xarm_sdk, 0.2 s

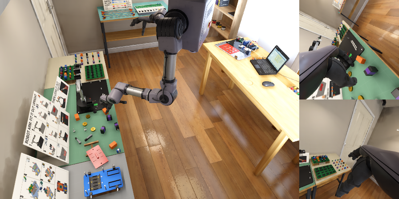R 473 -277 1246, 43 27 -86, 90 -22 38, 96, tips 15 -12 123, 26 105 124, 5 106 125, -16 106 122, -40 102 103. L 429 310 937, 30 26 -92, -68 73 -1, 46, tips 15 -16 124, 23 -77 125, 5 -77 125, -11 -40 66, -27 -38 59. Base. Camera -249 1075 1947, 30 -66 -69, -91 -42 0
right.set_servo_cartesian([473.2, -276.8, 1246.4, 156.1, -19.7, 84.5])
right.set_gripper_position(850)
right.move_thumb(15.0, -12.0, 123.1)
right.move_index(25.9, 105.4, 124.4)
right.move_middle(5.0, 106.2, 125.3)
right.move_ring(-16.1, 106.2, 121.7)
right.move_little(-39.7, 102.0, 103.2)
left.set_servo_cartesian([428.7, 309.9, 936.7, -179.2, 23.4, -136.6])
left.set_gripper_position(408)
left.move_thumb(15.3, -15.9, 124.3)
left.move_index(23.2, -77.2, 125.5)
left.move_middle(5.0, -76.9, 125.1)
left.move_ring(-11.3, -40.0, 66.4)
left.move_little(-27.1, -37.9, 59.4)
base.move(0.0, 0.0, 0.0)

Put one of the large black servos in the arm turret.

right.set_servo_cartesian([473.3, -276.8, 1246.4, 156.1, -19.7, 84.5])
left.set_servo_cartesian([426.3, 311.1, 921.8, -179.9, 24.6, -138.3])
left.set_gripper_position(409)
left.move_thumb(15.4, -15.9, 124.3)
left.move_index(23.2, -77.2, 125.1)
left.move_middle(5.0, -77.6, 125.2)
left.move_ring(-11.3, -40.4, 66.3)
left.move_little(-26.9, -38.1, 59.5)
base.move(0.0, 0.1, 0.0)
